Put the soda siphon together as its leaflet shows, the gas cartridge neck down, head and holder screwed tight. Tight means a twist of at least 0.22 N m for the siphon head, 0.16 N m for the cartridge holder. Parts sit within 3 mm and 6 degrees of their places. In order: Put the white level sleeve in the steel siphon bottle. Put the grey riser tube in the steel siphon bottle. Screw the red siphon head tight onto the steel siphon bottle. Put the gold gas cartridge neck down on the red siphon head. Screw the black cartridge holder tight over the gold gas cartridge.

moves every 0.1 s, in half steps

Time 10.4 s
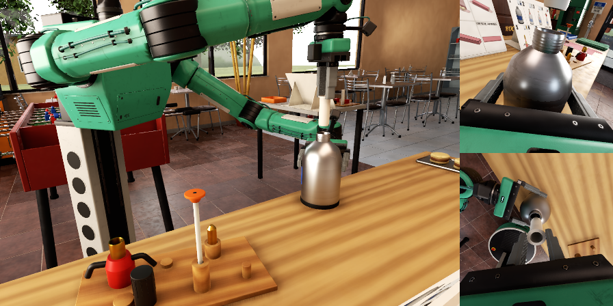C517 R556525432500600500519500402031e474486390 L555566428460514409408500540099e520554553

R499544504
R497548503
R497550500
R497554500
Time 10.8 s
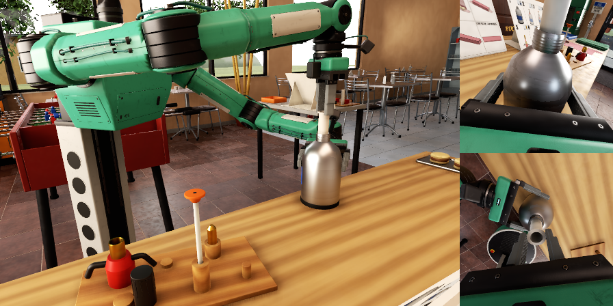C517 R556535433500600500519500402031e474492389 L555566428460514409408500540099e520554553

R497552500
R496546501
R499534501
R497520500
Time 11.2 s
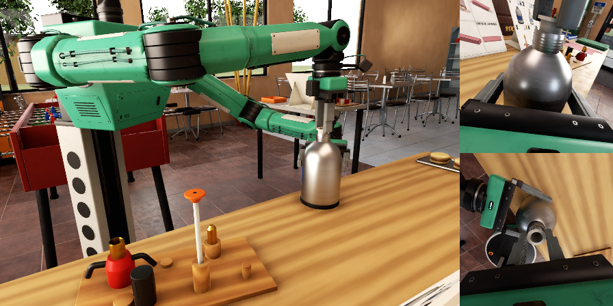C517 R556545433500600500519500402031e474497389 L555566428460514409408500540099e520554553

hold
R497500500
hold
R497500500500500500523
hold
